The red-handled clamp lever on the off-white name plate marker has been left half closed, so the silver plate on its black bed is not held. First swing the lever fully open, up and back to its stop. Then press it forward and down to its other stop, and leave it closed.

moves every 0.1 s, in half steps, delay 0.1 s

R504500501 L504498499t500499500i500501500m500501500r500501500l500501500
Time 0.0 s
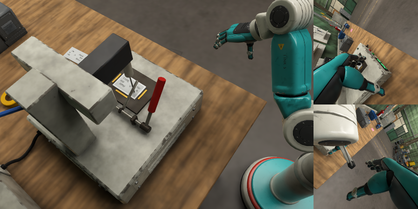C561 R566588352500600500421500561063t510492581i514569582m503570583r492570580l481569568e621566373 L537616346500600500579500439063t510508581i514431582m503430583r492430580l481431568e563614296

L497496493504496501500t500495501i500505501m500505500r500505500l500503502
L489494483511492504500t500494501i500506501
L479494473517486508500m500505500r500505500
R504498499 L470494467521482508500t500493501i500503500m500501500r500503500l500503501
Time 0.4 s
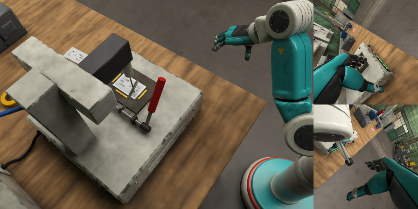C561 R566588352500600500421500561063t510492581i514569582m503570583r492570580l481569568e621566373 L535615344498600505581505442058t510503582i514436583m503435583r492434580l481434569e563614294

L463494462525480509500t501478500i500511501m500505500
L458494458527480510500t500491501i500504501m500503500
L456496458527478510500t501481498i500510500m500507500
L453498460527478510500t499513499i500494499m500499500
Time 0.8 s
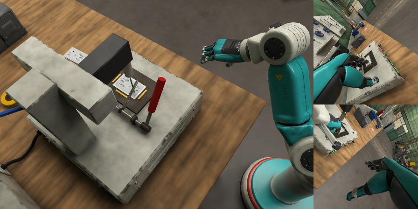C561 R566587352500600500421500561063t510492581i514569582m503570583r492570580l481569568e621566373 L525614336490597522588519457038t510489583i514443584m503439583r492436580l481437570e564618286

L455500462525478509500
L456502464525480509500m500496500
L460502469523482509500t500507499
L464504476521484506500
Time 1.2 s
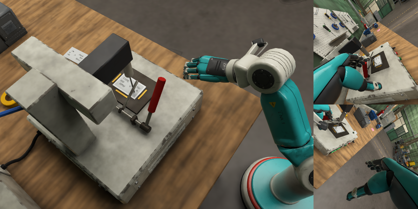C561 R566587352500600500421500561063t510492581i514569582m503570583r492570580l481569568e621566373 L515614329479590538592531475053t509500583i514438583m503437583r492437580l481436570e566621279

L477502485513488505500
hold
hold
hold
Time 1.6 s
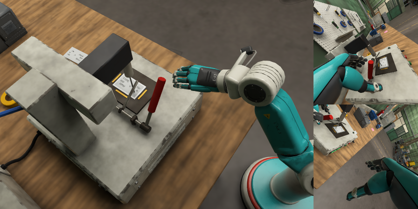C561 R566587352500600500421500561063t510492581i514569582m503570583r492570580l481569568e621566373 L510615326474587543592535484054t510501582i514437583m503437583r492436580l481436570e567622278

hold
hold
L506498501
L508498502
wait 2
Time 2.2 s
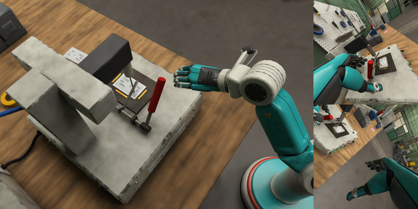C561 R566587352500600500421500561063t510492581i514569582m503570583r492570580l481569568e621566373 L511615327474587543592535484054t510501582i514437583m503437583r492437580l481436570e567623278

hold
L488506498507494504500
L472518496515486507500
L456530497521480508500
L445538499522478511500
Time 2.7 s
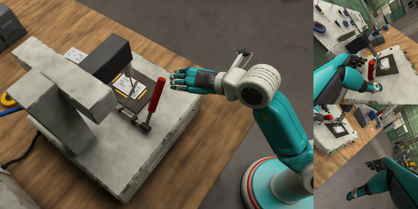C561 R566587352500600500421500561063t510492581i514569582m503570583r492570580l481569568e621566373 L507616326470584546592538490054t510501582i514437583m503437583r492437580l481436570e568624279

L441544506522480511500
L446548513518482510500
L459544520513488507500
L473534521505494503500
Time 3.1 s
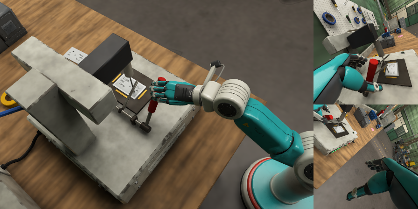C561 R566587352500600500421500561063t510492581i514569582m503570583r492570580l481569568e621566373 L496624327459574553590544508054t510501582i514437583m503437583r492437580l481436570e570627285

L489518512
hold
hold
L504496499
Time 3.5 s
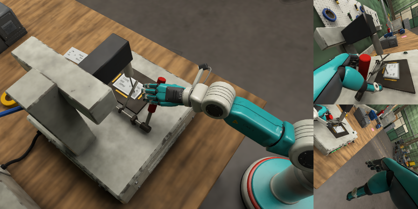C561 R566587352500600500421500561063t510492581i514569582m503570583r492570580l481569568e621566373 L490631330455572554588545513054t510501582i514437583m503437583r492437580l481436570e569626290

hold
Lt500488500i500511500m500512500r500512500l501518502
hold
Lt500489500i500510500m500512500r500512500l501516501
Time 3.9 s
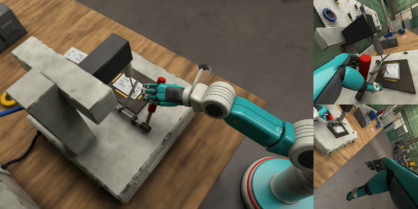C561 R566587352500600500421500561063t510492581i514569582m503570583r492570580l481569568e621566373 L490630330455572554588545513051t510500582i514439583m503439583r492438580l481439571e569626290

Lt500490500i500511500m500512500r500512500l500505500
Lt500489500i500512500m500512500r500512500l500505500
Lt500490500i500507500m500506500r500505500
Lt500495500i500506500m500505500r500500499
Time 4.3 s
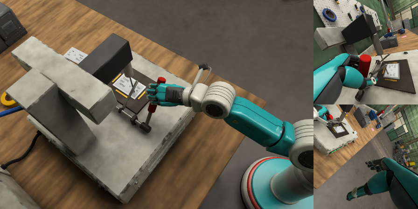C561 R566587352500600500421500561063t510492581i514569582m503570583r492570580l481569568e621566373 L490630330455572554588545513021t510485582i514454583m503455583r492454581l482455572e569626290

Lt500499499i500503499r500502499
Lt501491497i500508498m500505499
Lt500498500i500501500m500501500r500506500
L503496496506498499500r500507500
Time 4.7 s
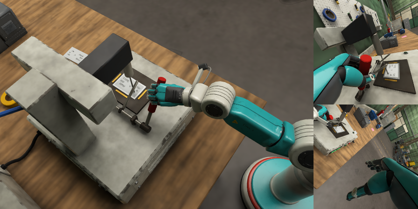C561 R566587352500600500421500561063t510492581i514569582m503570583r492570580l481569568e621566373 L490630330455572554588545513010t510480582i514460583m503459583r492455580l482458572e569626290

L500490492513494497500
L495486485520488492500t500501500i500499500r501507499
L490484480525486489500r501506498
L488484477527484487500
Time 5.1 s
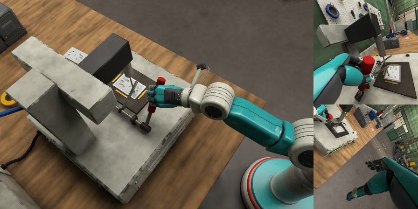C561 R566587352500600500421500561063t510492581i514569582m503570583r492570580l481569568e621566373 L489629329455568558589541521011t510481583i514460583m503460583r491458581l482458572e569626291

L487484475529484488500t500496500
L485486474530482486500t499495499r500504498
L485488474530482484500t499494499
L485492476528482483500t500493499r500504498
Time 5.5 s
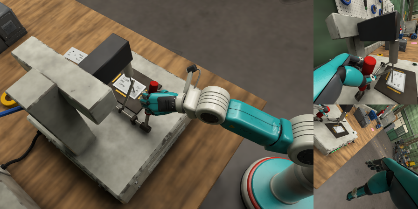C561 R566587352500600500421500561063t510492581i514569582m503570583r492570580l481569568e621566373 L485626324454560566589526539012t510483583i514460583m503460583r492460581l482458572e567623292

L485492474526480483500t500493499
R504500501 L485494476524482483500t500493499
L488496479522484484500t500494498r500505497
L494498482519486488500
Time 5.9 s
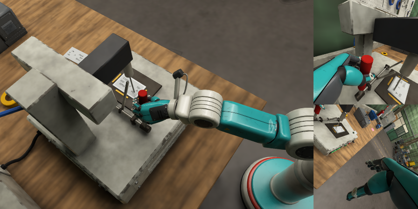C561 R565588352500600500421500561063t510492581i514569582m503570583r492570580l481569568e621566373 L480625319452552571584506553008t510478582i514460583m503460583r492458581l482458572e565619294

L497498487515488489500r500506497
L500498490510492492500
hold
Lt501494499r501505499
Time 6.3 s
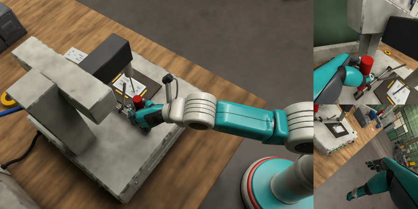C561 R566587352500600500421500561063t510492581i514569582m503570583r492570580l481569568e621566373 L478625317450548572580493560009t509480582i514460583m503460583r491460579l482458572e563615294

L505498495
Lr501504499
L507498497498502502500t501491499
L513496505491506506500r500503499
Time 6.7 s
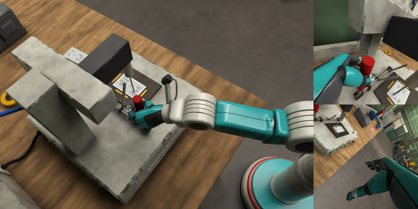C561 R566587352500600500421500561063t510492581i514569582m503570583r492570580l481569568e621566373 L478625316450548572579492560011t509481582i514460583m503460583r492461580l482458572e563614294

L520496512483512513500t502490498
L525498519478516516500r500504499
L527498526476518517500
L530500531474520517500t500497499r501507498l500501500
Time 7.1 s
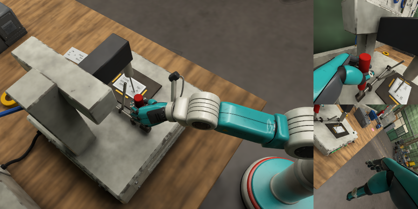C561 R565588351500600500421500561063t510492581i514569582m503570583r492570580l481569568e621566373 L479625318451551570583504555004t511475582i514460583m503460583r491457581l482458572e565618294

L532502531474520517500t499500500r501509497
L528506530474518517500t499501500
L527508528472518517500t499502500r501510497l501502500
L526508524470518514500t499502500r501510496l501502500
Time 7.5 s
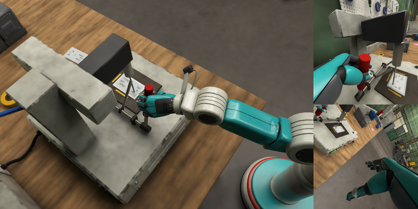C561 R566587352500600500421500561063t510492581i514569582m503570583r492570580l481569568e621566374 L484626325453560565588526539004t511475581i514460583m503460583r492457581l481457572e567623293

L526510522470518514500
L524510521470516514500t499501500r501509496
L525512519469516512500
L525514519469516512500
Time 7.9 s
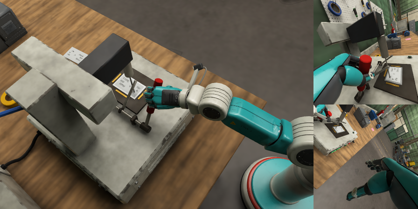C561 R565588352500600500421500561063t510492581i514569582m503570583r492570580l481569568e621566373 L488629329455568557589542520008t510478582i514460583m503460583r492459580l482459572e569626291

L525516519467516511500
L523520519467514509500
L523520519467512509500l500499500
L521522519465512509500
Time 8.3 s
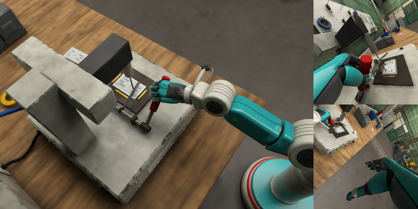C561 R566587352500600500421500561063t510492581i514569582m503570583r492570580l481569568e621566373 L491633333455576547587550502008t510478582i514460583m503460583r492459580l482459572e569627291

L521522517465512509500
L519522514466512507500
L518524514466510507500
L516524512466508507500
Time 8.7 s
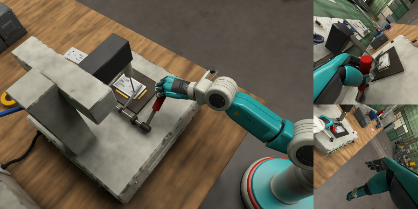C561 R566588352500600500421500561063t510492581i514569582m503570583r492570580l481569568e621566373 L494639336453583529582553479008t510478582i514460583m503460583r492459580l482458572e570627291

L516524512466508507500t500499501
L514524509468508506500r500509497
L513522507471506504500t500498500
L511518504475504503500r500508497
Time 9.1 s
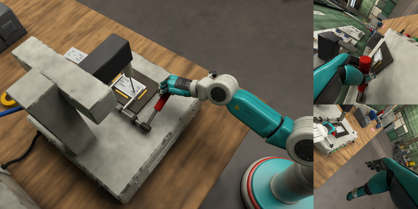C561 R566588352500600500421500561063t510492581i514569582m503570583r492570580l481569568e621566373 L496644338450586513578551464010t510480583i514460583m503460583r492460580l482458572e570627293

L509514504481502502500
Ll502503499
Ll502504499
Lr501503498l502505499
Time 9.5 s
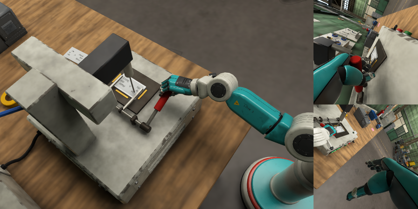C561 R565588352500600500421500561063t510492581i514569582m503570583r492570580l481569568e621566373 L496647339449586503577547456008t510478582i514460583m503460583r491464579l481455573e570627295

Lr501502499
Lr501501499l502506499
Lt500511500i500488500m500489500r500491500l502496500
Lt500523500i500474499m500479500r500478501l501483499
Li499472497r500476501l502482498
Li500484498m500487499r501484501l501485497
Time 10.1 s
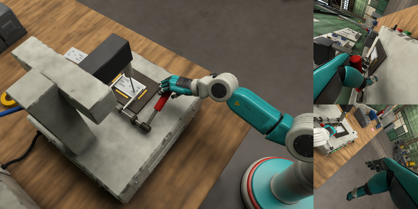C561 R566587352500600500421500561063t510492581i514569582m503570583r492570580l481569568e621566373 L496647339450586503577546456026t510486583i514449583m503451584r492456579l482450573e570627295

Li500498500r500491500l500495498
Li500504501
L511486498i500504501m500499500
L526460495e496500479
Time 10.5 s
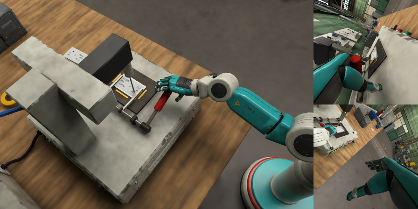C561 R566588352500600500421500561063t510492581i514569582m503570583r492570580l481569568e621566373 L497647339449586503577547456054t510501582i514435582m503438583r492438580l482437570e570627295

L539434490l500501500
L546418485
L547410479l499500500
L546410475
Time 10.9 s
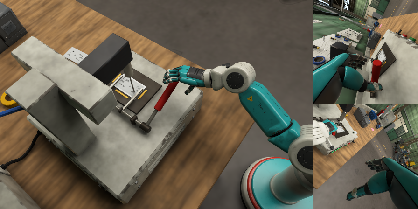C561 R566587352500600500421500561063t510492581i514569582m503570583r492570580l481569568e621566373 L504633336449586503577547456053t510501582i514437582m503438583r492437580l482438570e569627289

L540416474l500499500
L534428474
L525450481
L512474490
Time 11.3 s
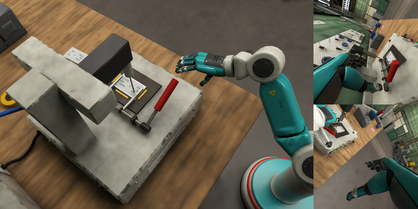C561 R566588352500600500421500561063t510492581i514569582m503570583r492570580l481569568e621566373 L511617331449586503577547456053t510501582i514437582m503438583r492437580l482436570e567624284

hold
hold
hold
hold
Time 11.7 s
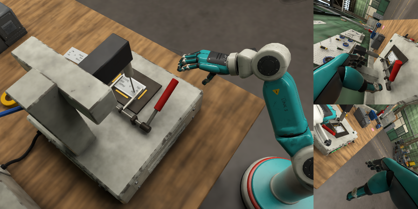C561 R566588352500600500421500561063t510492581i514569582m503570583r492570580l481569568e621566373 L512615330449586503577547456053t510501582i514437582m503438583r492437580l482437570e567623283

hold
hold
hold
hold
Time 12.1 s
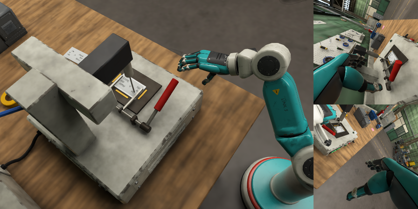C561 R566588352500600500421500561063t510492581i514569582m503570583r492570580l481569568e621566373 L512615330449586503577547456053t510501582i514437582m503438583r492437580l482437570e567623283

hold
hold
hold
hold
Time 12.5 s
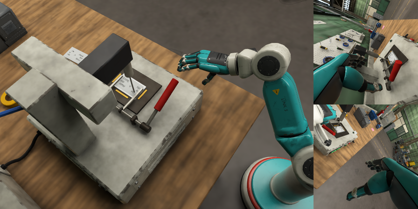C561 R566588352500600500421500561063t510492581i514569582m503570583r492570580l481569568e621566373 L512615330449586503577547456053t510501582i514437582m503438583r492437580l482437570e567623283

done
